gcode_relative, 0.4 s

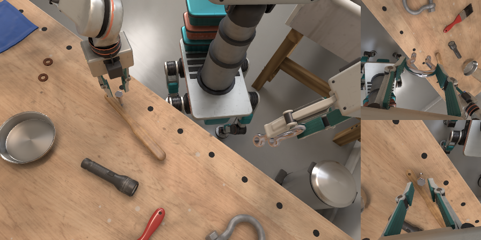R 304 -447 101, 0 0 -100, -29 96 1, 36. L 539 -111 303, 0 -34 -94, 0 -94 34, 72. Camera 673 -385 715, -38 15 -91, 14 98 11

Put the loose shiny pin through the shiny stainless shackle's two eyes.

T1 G91 G1 X-0.2 Y-0.2 Z-12.7
T2 G91 G1 X0.0 Y0.0 Z0.0 A0.0 B0.0 C0.0 S62.4
